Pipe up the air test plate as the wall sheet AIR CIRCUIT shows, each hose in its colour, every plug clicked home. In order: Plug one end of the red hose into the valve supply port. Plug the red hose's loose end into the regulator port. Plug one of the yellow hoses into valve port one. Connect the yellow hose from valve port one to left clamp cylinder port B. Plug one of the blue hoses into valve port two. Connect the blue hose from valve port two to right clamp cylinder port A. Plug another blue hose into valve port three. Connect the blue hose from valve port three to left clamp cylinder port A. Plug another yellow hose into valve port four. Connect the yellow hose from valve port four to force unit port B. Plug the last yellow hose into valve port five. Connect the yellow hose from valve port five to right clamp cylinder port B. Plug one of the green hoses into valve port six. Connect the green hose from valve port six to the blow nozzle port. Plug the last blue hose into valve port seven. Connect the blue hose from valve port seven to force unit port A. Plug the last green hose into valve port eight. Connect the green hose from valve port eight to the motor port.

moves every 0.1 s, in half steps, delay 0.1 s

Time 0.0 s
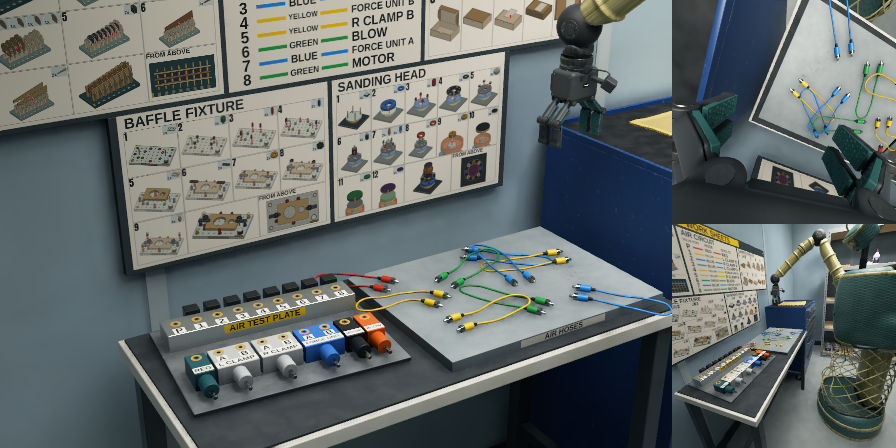C524 R615665720500600500421500439112e686535656

hold
B500500502
B499500507
B499500514
B498500521
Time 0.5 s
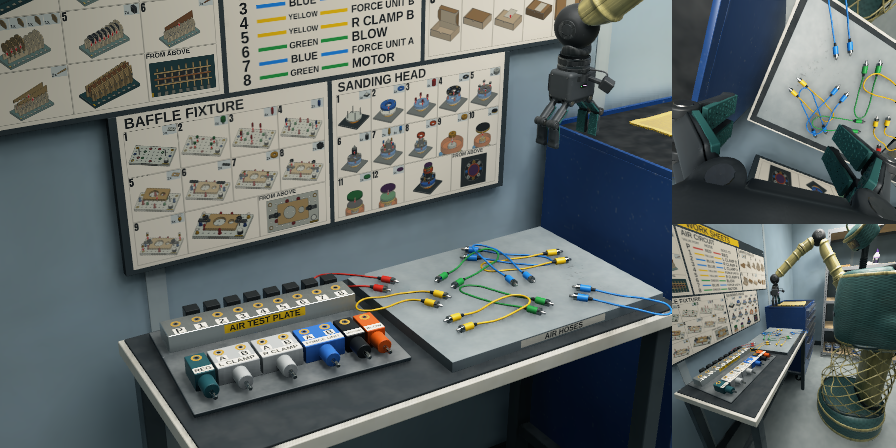C524 R611665718500600500422500437112e684535656

R496500499 B497500528
B497500535
B497500541
B496500547
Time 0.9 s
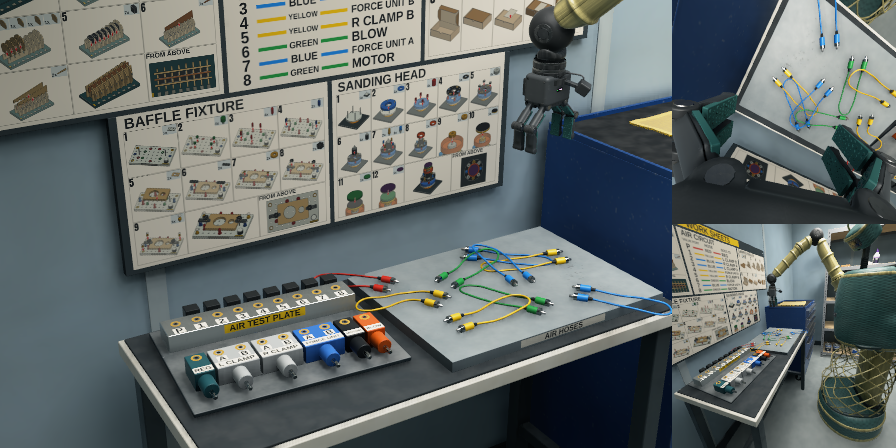C524 R595665710500600500429500430112e673535655

R499500499 B495500553
B495500559
B494500564
B494500568
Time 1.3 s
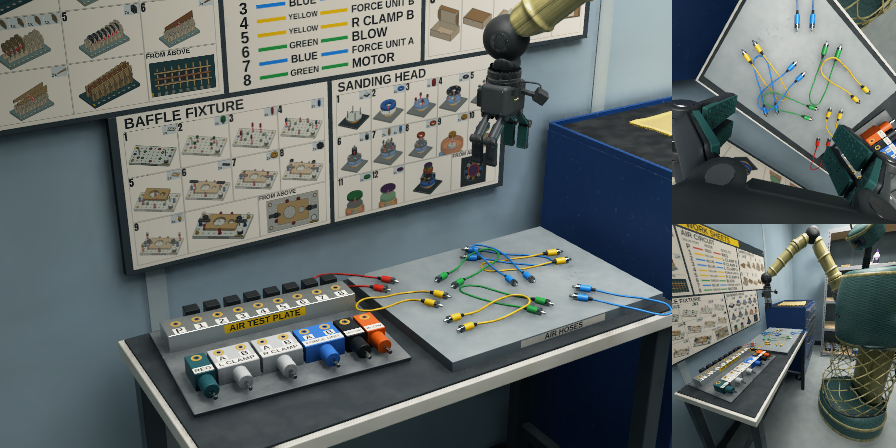C524 R569665692500600500442500418112e656535652

B494500572
R499498499 B493500575
B493499578
B493499580
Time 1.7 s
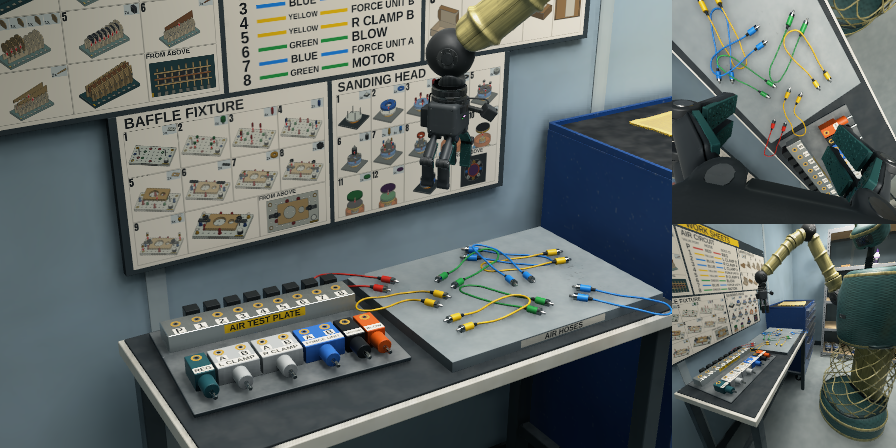C524 R540665663500600500462500407112e634535643

R500500497 B492499582
B492499584
B493499584
B493499583
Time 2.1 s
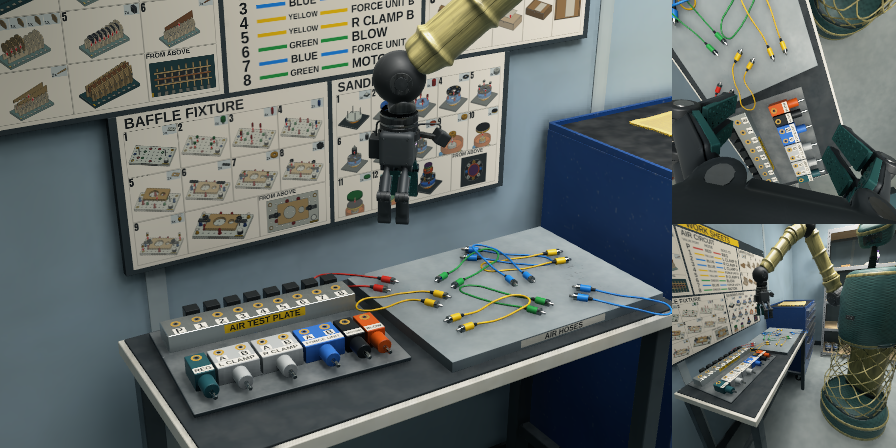C524 R517665623500600500487500401112e613535627

B492499583
B493499582
B493499581
B493499577
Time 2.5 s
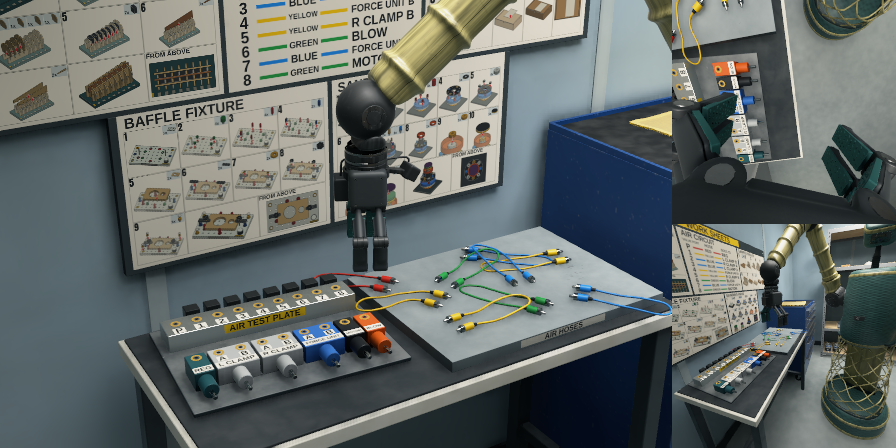C524 R505665580500600500512500401112e597535608

B493499575
B494499572
B494499567
R499500501 B494500563
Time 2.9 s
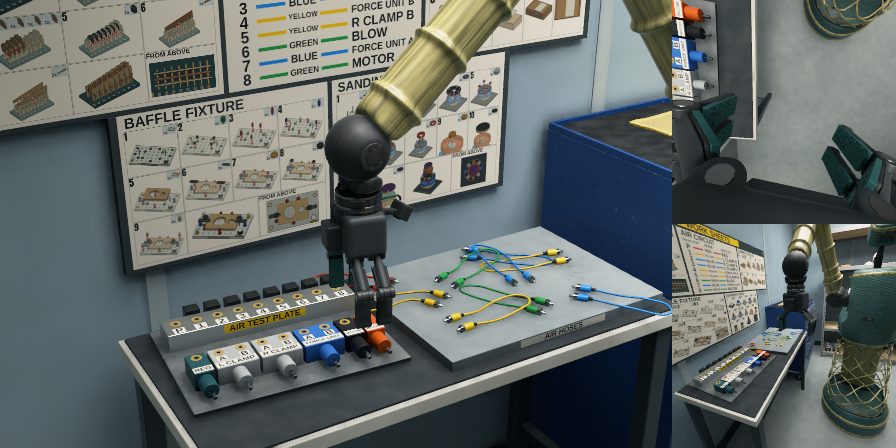C524 R504665540500600500533500406112e587535587

B495500559
B496500553
B496500548
R501500501 B496500541
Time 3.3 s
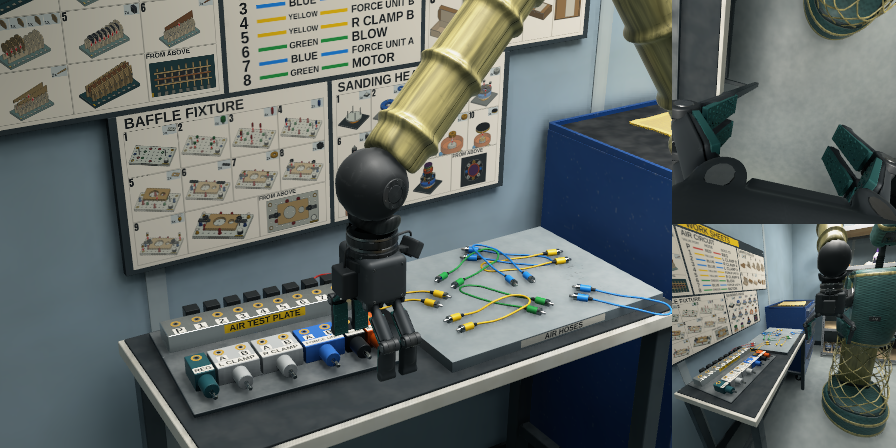C524 R508665511500600500548500412112e583535571

B497500535
B498500528
B498500521
R499500501 B499500514
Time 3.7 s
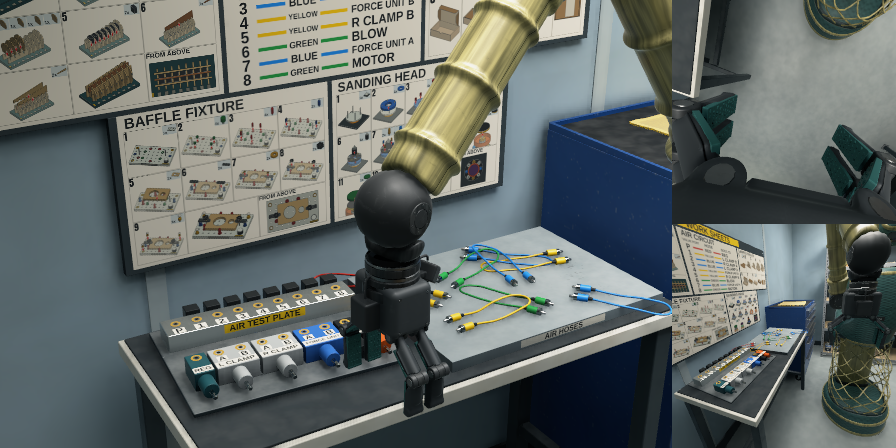C524 R513665496500600500556500417112e582535563

R501498504 B500500508
R500500503 B502500502
B508500498
B517500495
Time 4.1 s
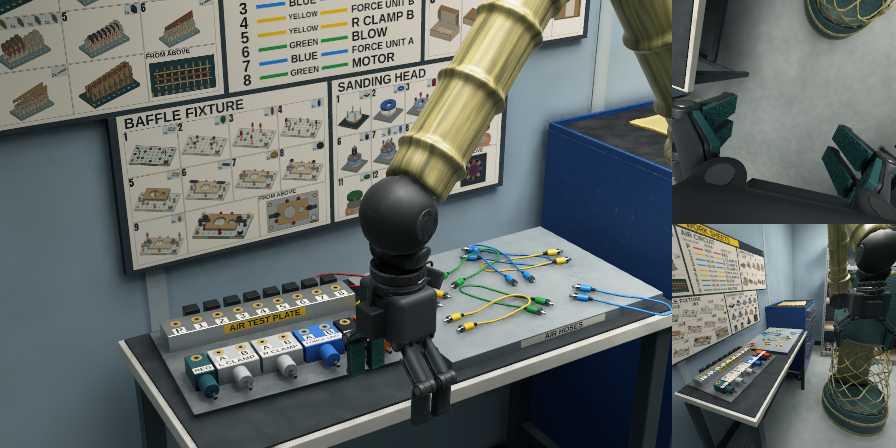C524 R513665494499600500556500417112e580535561

B525500493
R497502497 B533499492
B540499490
B547499490
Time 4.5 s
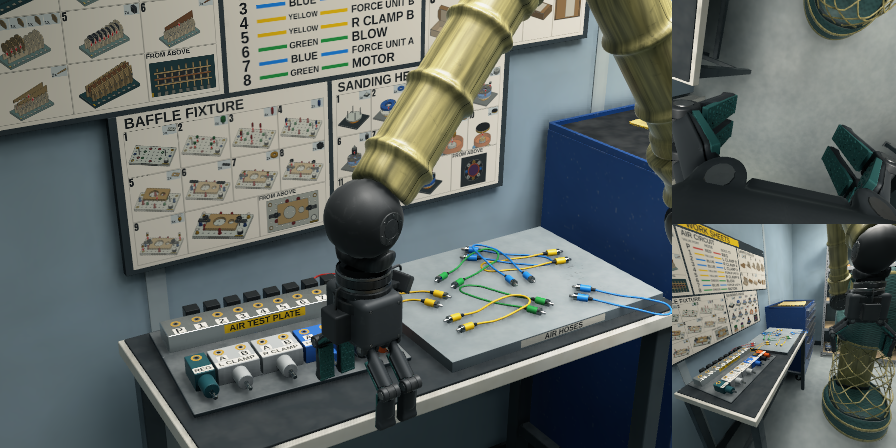C524 R500665491500600500554500416112e569535556

B554499488
B559499487
B563499485
B566499484
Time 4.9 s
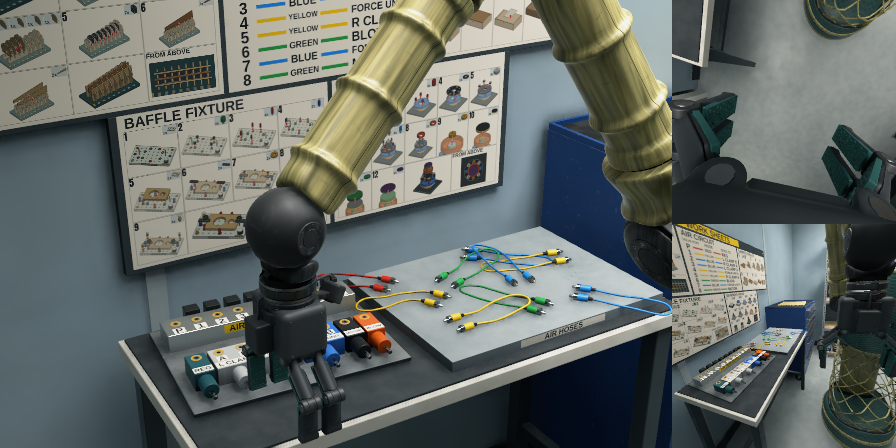C524 R477665486500600500551500414112e549535548

B570499483
B570499482
B571499482
B570499483
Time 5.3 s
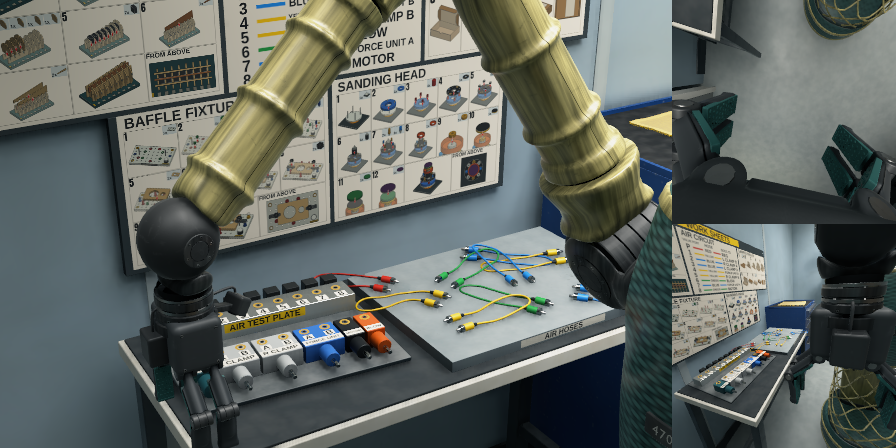C524 R448665480500600500546500411112e524535539

B568499483
B565499483
B562499484
B557499486
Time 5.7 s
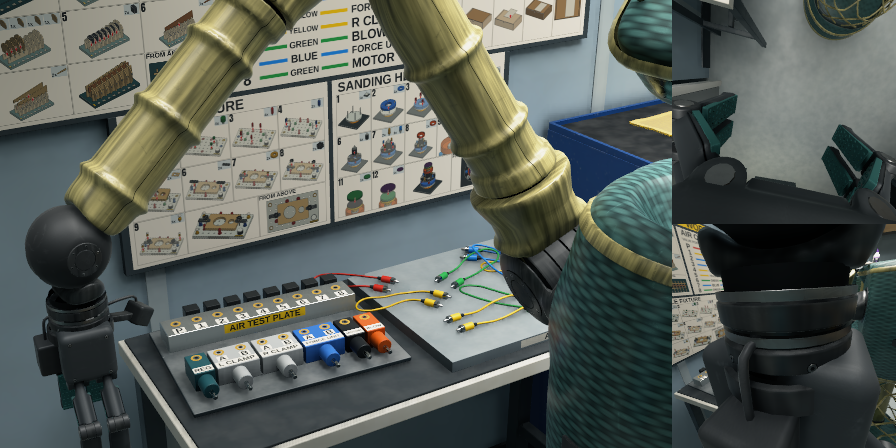C524 R421665477500600500541500409112e500535532

B552499487
B545499489
B538499491
B530500494
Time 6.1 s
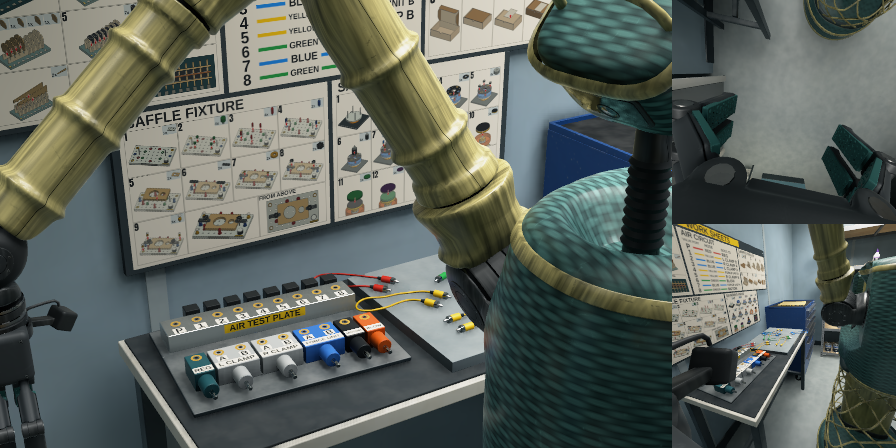C524 R402665476500600500538500407112e483535528

B522500496
B514500496
hold
B500500494
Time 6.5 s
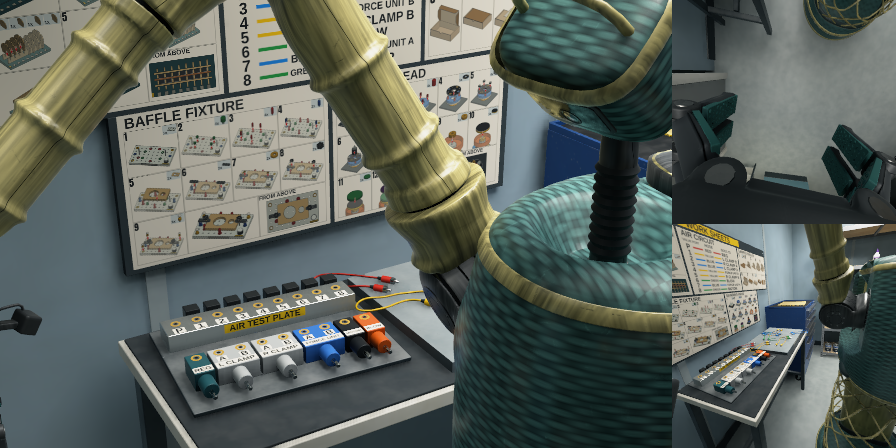C524 R396665475500600500537500407112e477535526

B497500487
B496500479
R500500503 B494500471
B492500464
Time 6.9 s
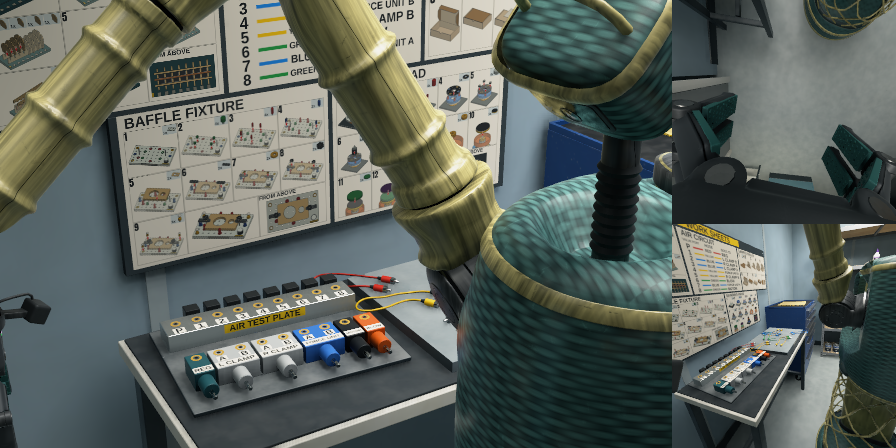C524 R397665486500600500532500405112e481535532

R503498503 B491500456
B490500449
B489500444
B487500438
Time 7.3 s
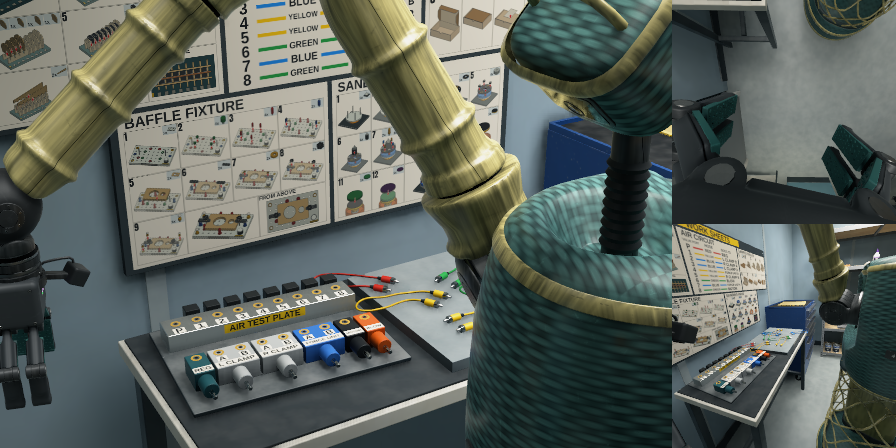C524 R403665514500600500518500402112e493535547

B486501432
R503498503 B485501428
B484501424
B484501421
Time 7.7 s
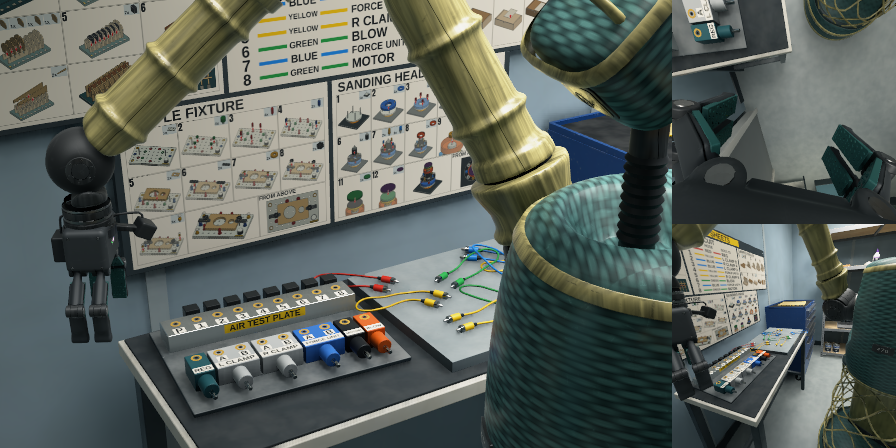C524 R420665553500600500497500400112e515535566

B484501418
B483501416
B483501415
B483501415
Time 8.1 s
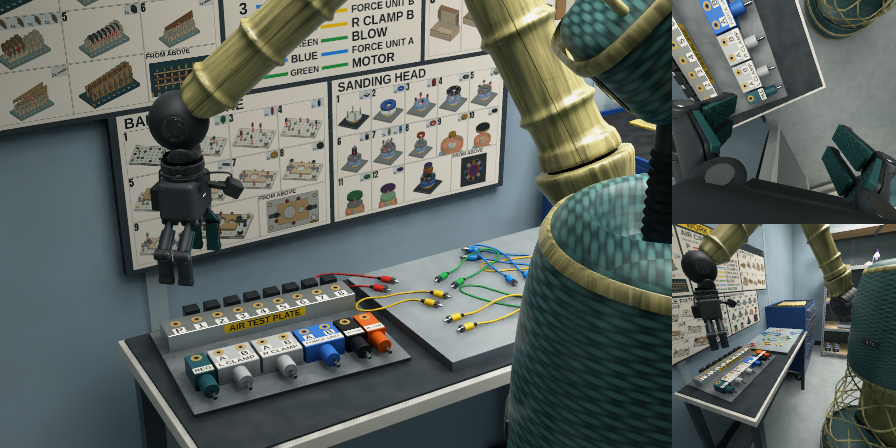C524 R449665591500600500472500404112e544535581

B483501416
B483501417
B484501420
B485501423
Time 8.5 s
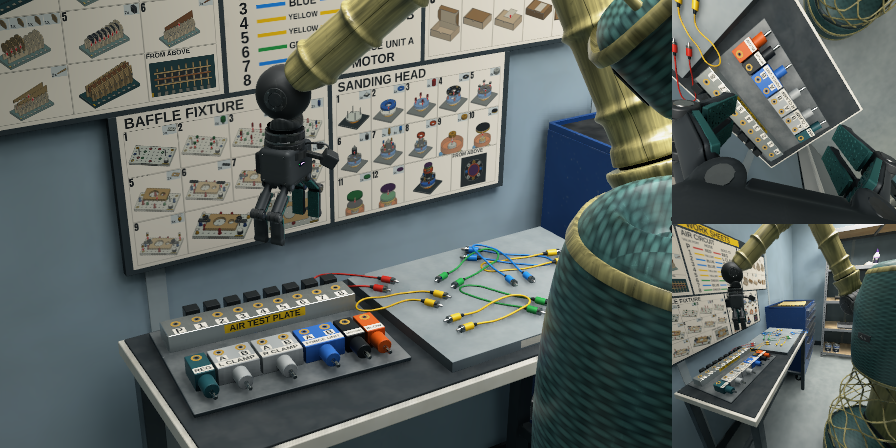C524 R486665622500600500450500414112e576535589

B485501428
B486501433
R500498497 B487501439
B488501444
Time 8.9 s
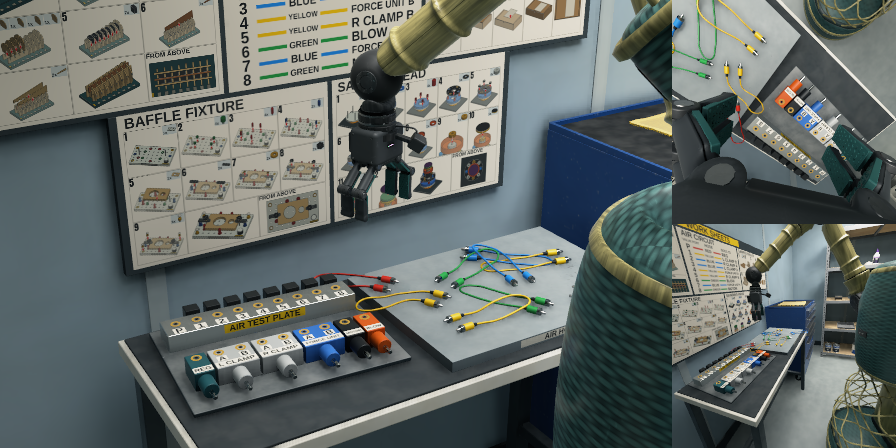C524 R522665639499600500433500426112e603535589

B490501452
R496500499 B492501459
B493500467
B494500474
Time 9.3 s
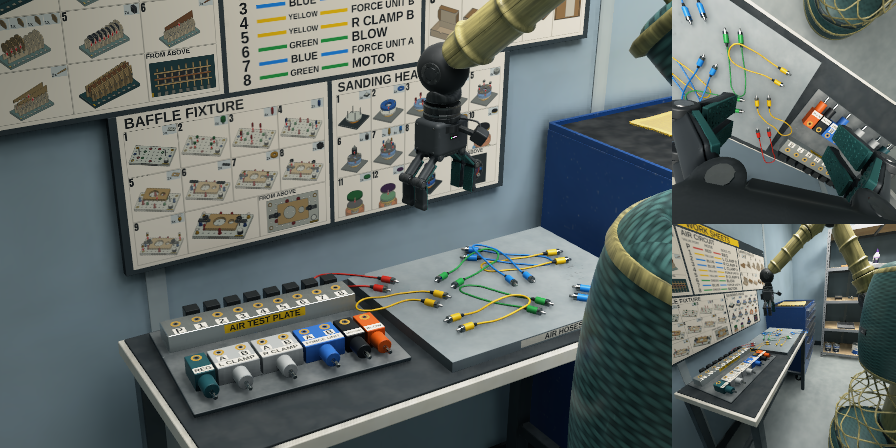C524 R545665647499600500424500435112e620535586

R499498499 B496500482
R496498499 B498500490
R496500499
hold
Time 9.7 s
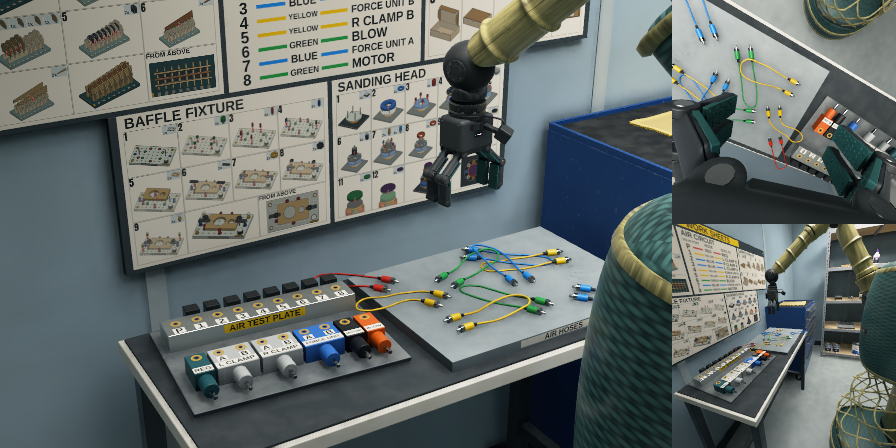C524 R552665648500600500422500438112e624535585

hold
hold
R500500500
hold
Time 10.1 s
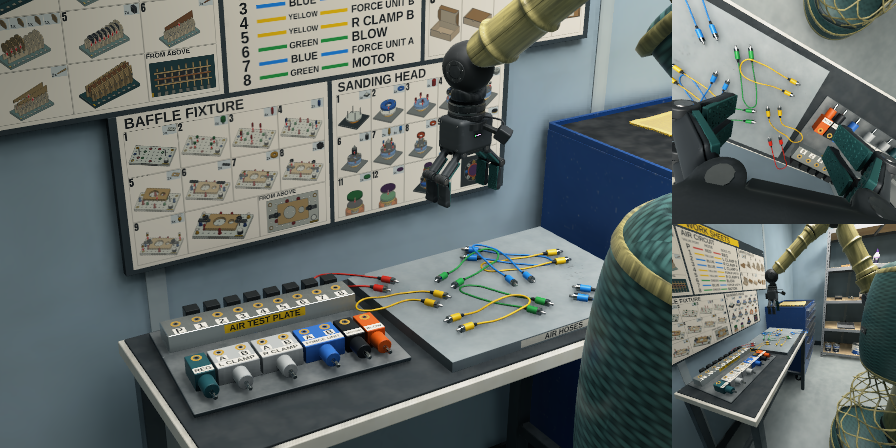C524 R552665648500600500422500438112e624535585

hold
hold
R499502501500504500500
R497504503500508500500
R494506506500514497500
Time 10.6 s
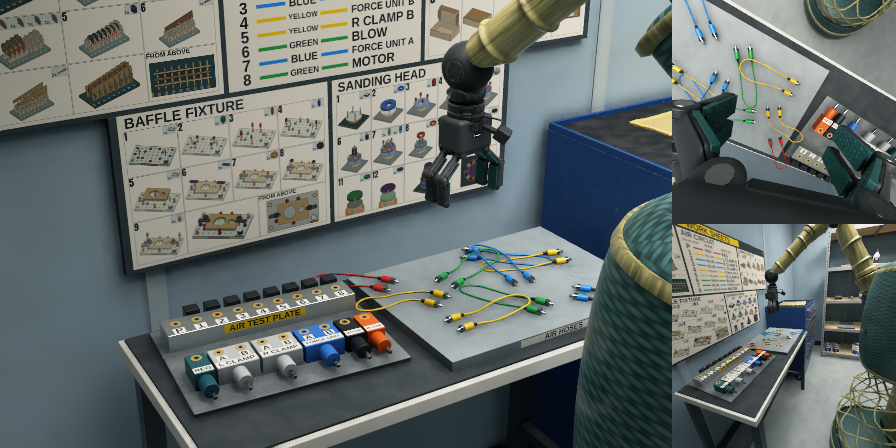C524 R552665648500600500421500439112e623535585

R491508508501520496500
R488514511501528496500
R487516512501532496483
R486516514501534496500
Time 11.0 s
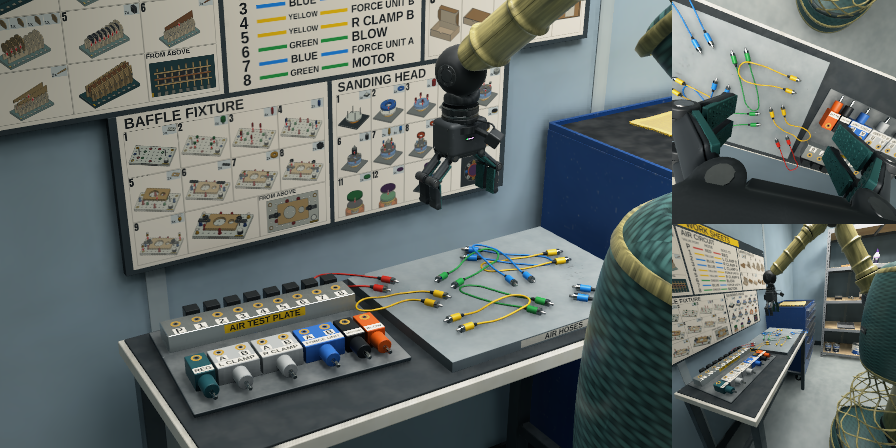C524 R550668650502600500411502454112e613537583

R486516514503536494460
R484516515504538493467
R486518514504536493460
R487518515506536494500
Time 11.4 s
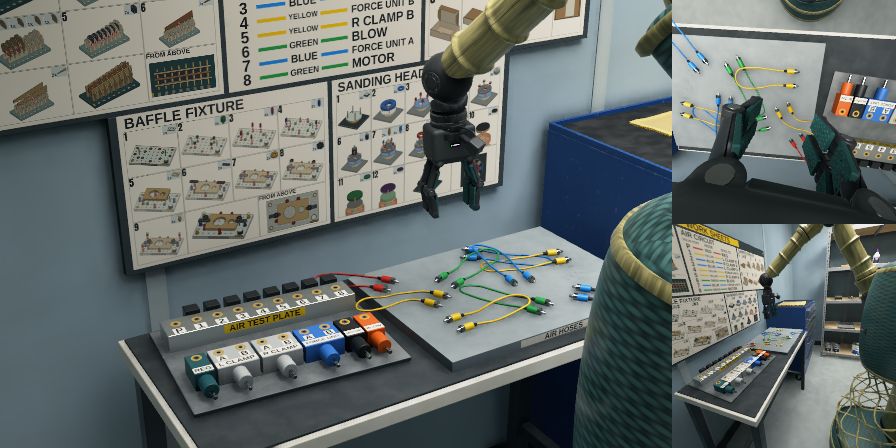C524 R546672653507600501402507480060e600540580

R487516515506536494479
R487516512506536494500
R486516514506534494500
R487516515507534493500
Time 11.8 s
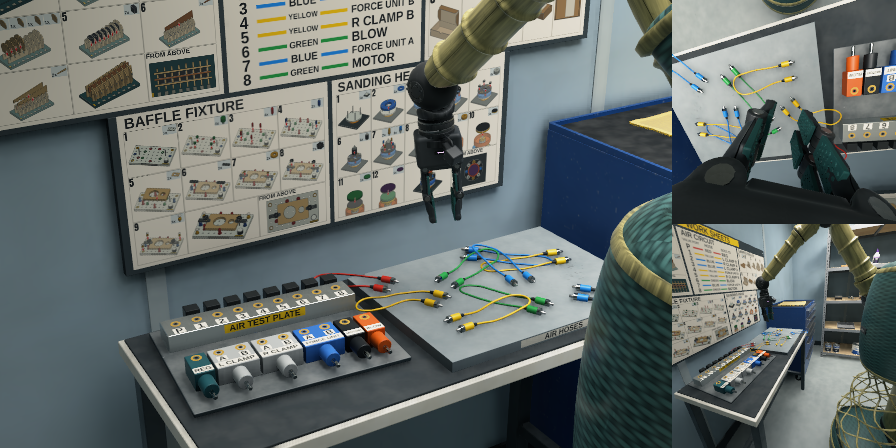C524 R543675657512599502401511508031e588544577

R487516515509534495500
R486514514509536495500
R487512512510536493500
R487512515511534495500e452526485
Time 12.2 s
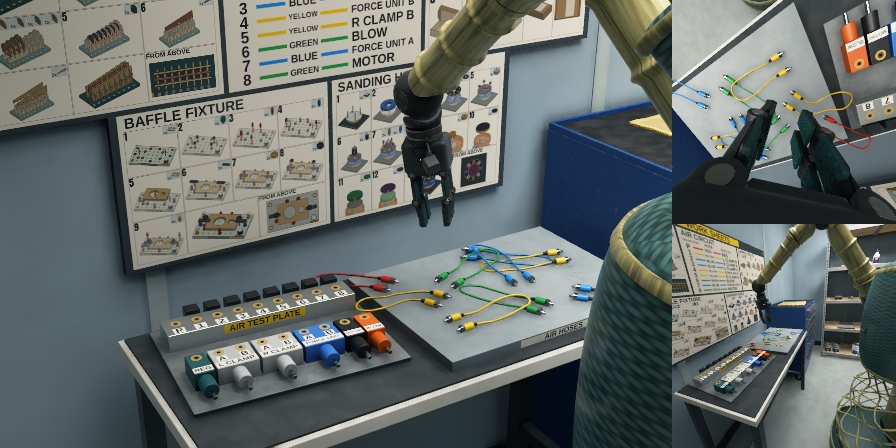C524 R541678660517598504407515534031e575550573

R487512515511532495500e468524498
R486510517511534495500e481520510
R487510515513534493500e487518512
R484510515514534495500e481518507
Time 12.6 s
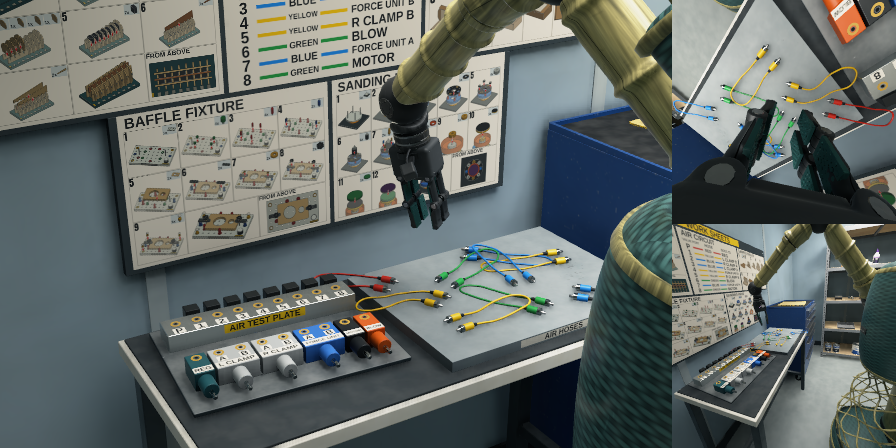C524 R538681664523597507420515558031e570555575

R484510515516534496500e483518508
R486510517516534496500e491516514
R487510515514534497500e490516513
R488510514511534500500e493516515
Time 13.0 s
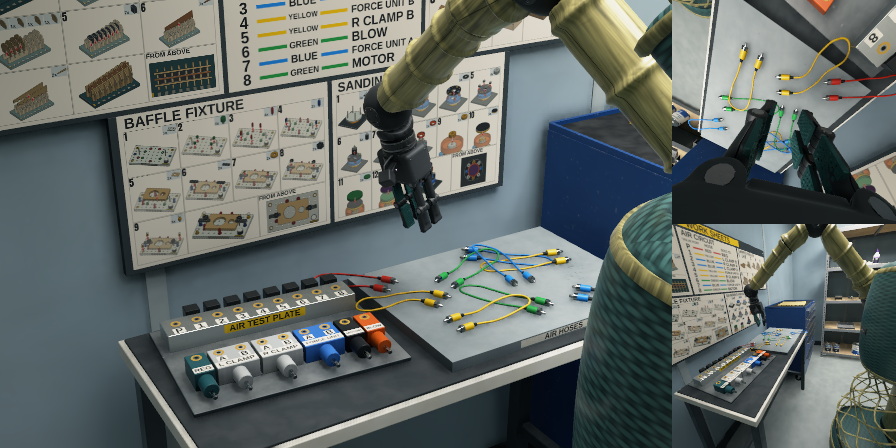C524 R534683667528595511439509578031e567559577

R487508512513534502500e493516513
R487508512511534503500e486516505
R487508512510536507500e483516503
R487508512508536509500e500512517
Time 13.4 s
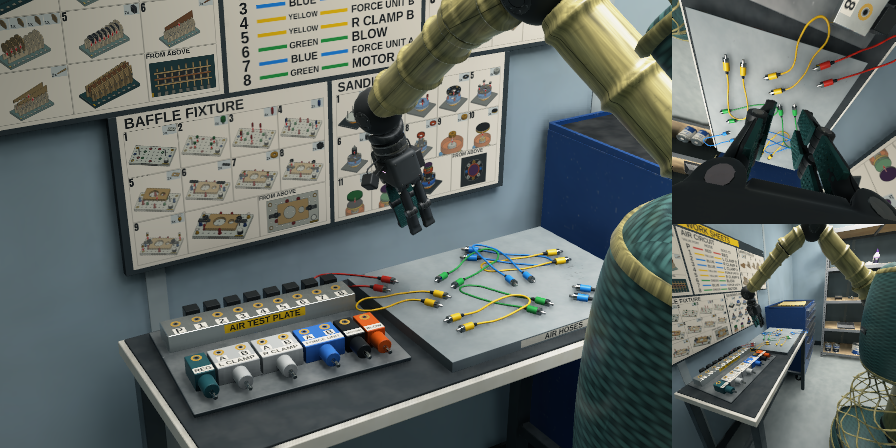C524 R532685670530595511461501592031e564562579

R487508512507534507500e507510521
R490508513507534507500e496512513
R488508511508536506500e487514504
R487506510508534506500e486516500
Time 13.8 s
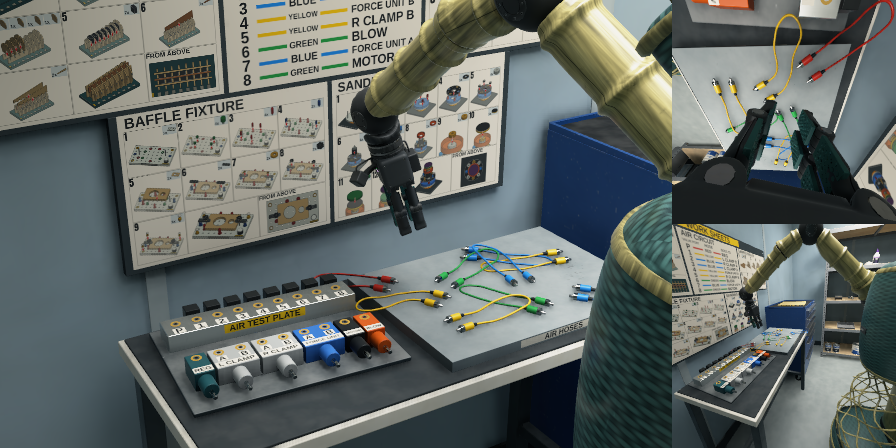C524 R529687673527596509488495599031e564565582

R488506511507534507500
R490508513507534507500
R486510514507534507500
R481518518504532510500
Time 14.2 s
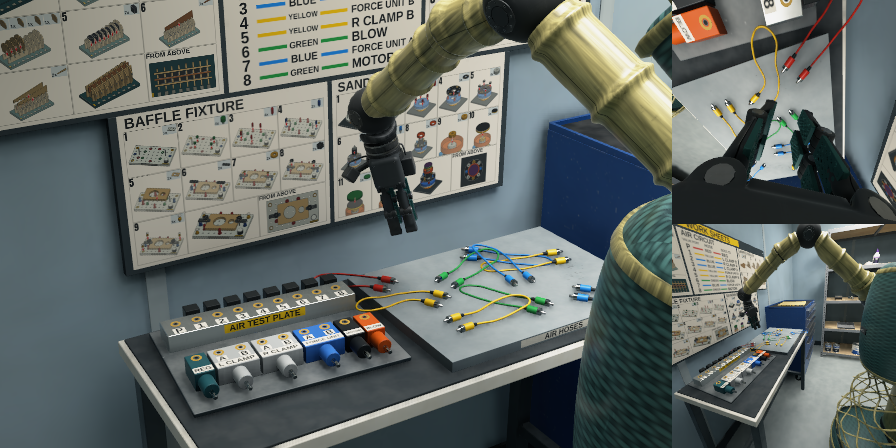C524 R526689676524597507514489598031e560569583

R477524525501528510500
R473536532498524513500
R465548536495520515500
R465556533494514517500
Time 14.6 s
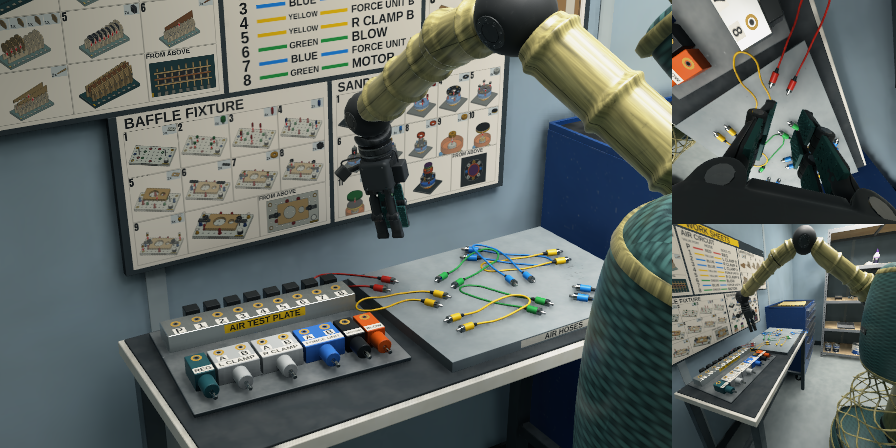C524 R521695681517599503535492593031e560578592

R471560531493508515500
R478552521496504513500
R487544512498502507500
R493528504500502506500
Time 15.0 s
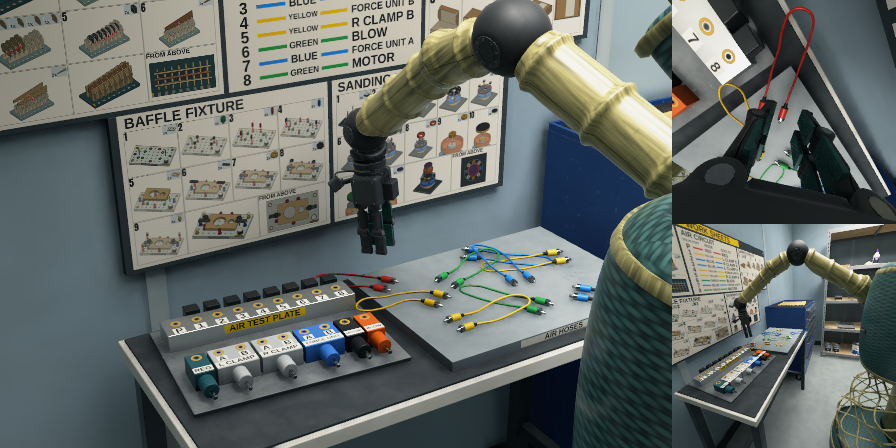C524 R515707687508600497541499591031e561587601

R499516499
R501506499
hold
hold
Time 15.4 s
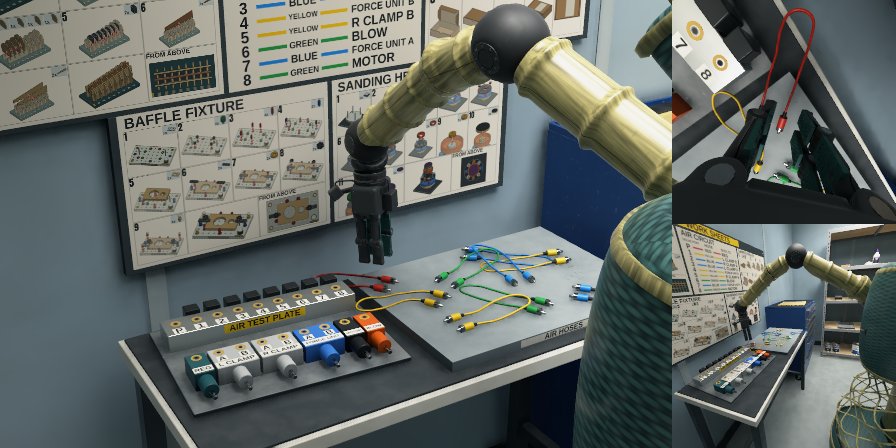C524 R515711687506600497542500591031e561588602

R500508503
R500518506
R500534503
R500544500500502500500e497524514
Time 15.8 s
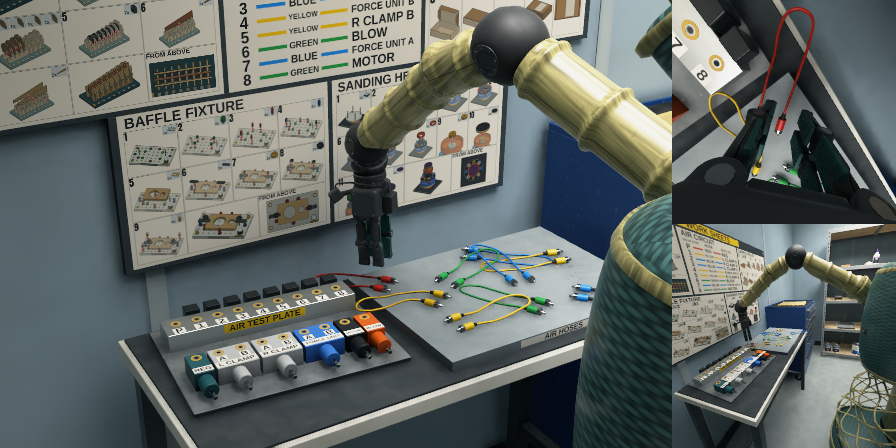C524 R514713688506600497542500591031e560590603

R501544499e497524514
R503538500e496520510
R503526497e496514507
R501514499e497508503
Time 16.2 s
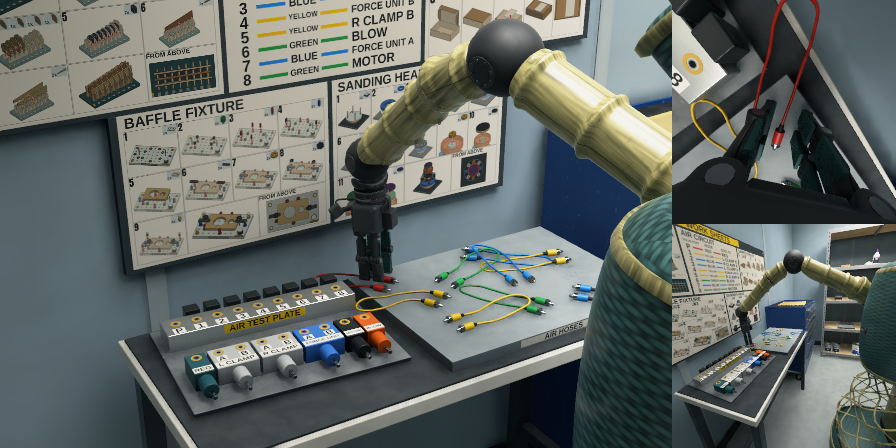C524 R515723688506600497543500590031e560595606

Re499504501
hold
R501508499499500499490
R501508499499500499490
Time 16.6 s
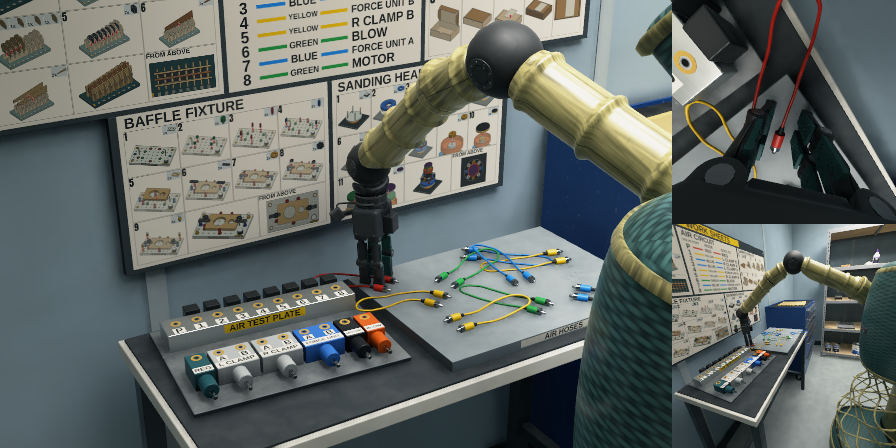C524 R515723688506600497543500590031e560595606

R500508497499500499472
hold
hold
R499506499
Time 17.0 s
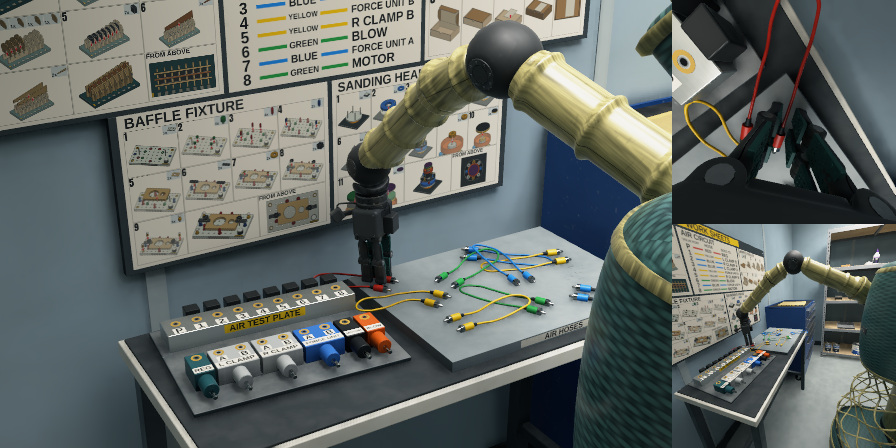C524 R515723688506600497543500590013e560595606

hold
hold
hold
hold
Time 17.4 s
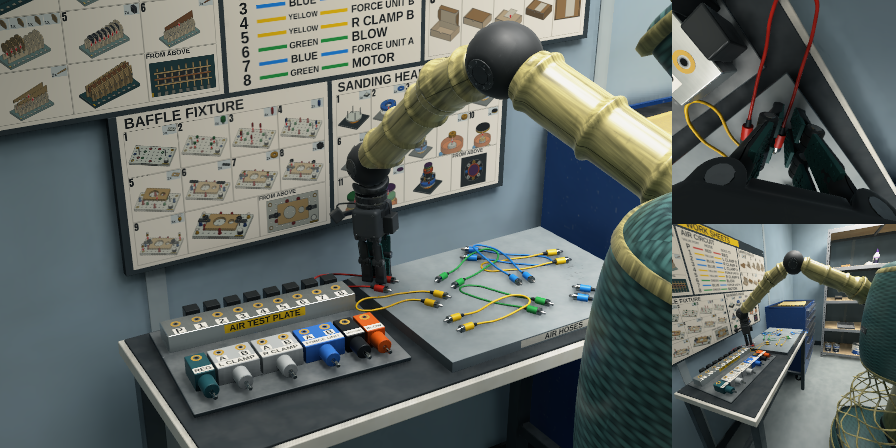C524 R515723688506600497543500590013e559595606

hold
hold
hold
hold
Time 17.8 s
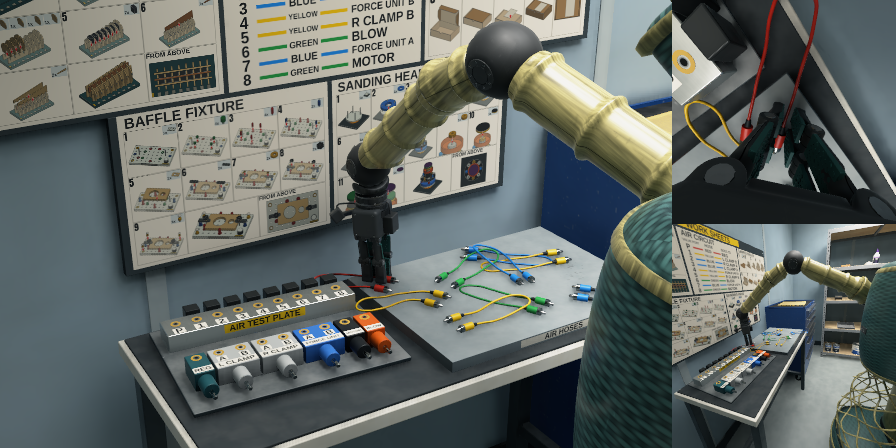C524 R515723688506600497543500590013e559595606

hold
hold
hold
hold
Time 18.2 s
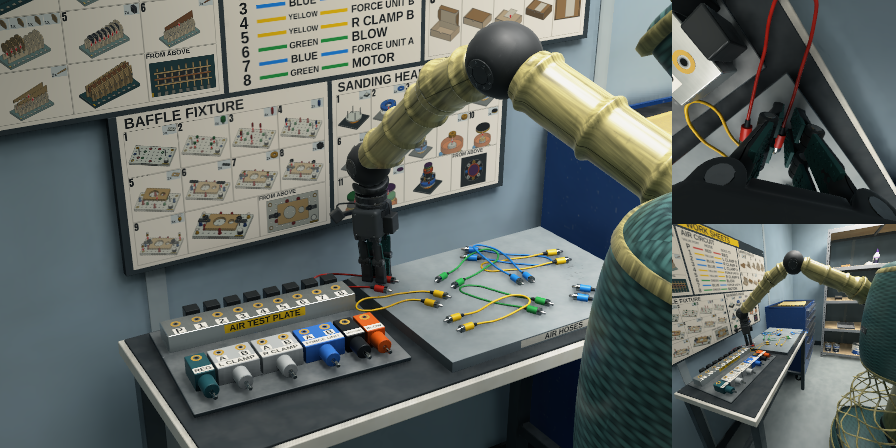C524 R515723688506600497543500590013e559595606

hold
hold
hold
hold
